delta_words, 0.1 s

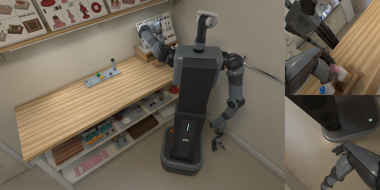R 562 1429 712, 21 46 -86, -46 82 33, 96, tips 17 -13 122, 29 106 123, 6 107 125, -18 107 121. L 102 865 1491, 0 100 0, -25 0 97, 24, tips 17 -28 123, 25 -68 124, 6 -67 124, -14 -43 56. Base. Camera 1896, -5 70 71, 100 8 0

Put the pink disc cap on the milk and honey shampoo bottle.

R right 0t500500500 L down 6 tipaway 0 close 15t502483495i499511497m500507497r500500500 B500500500
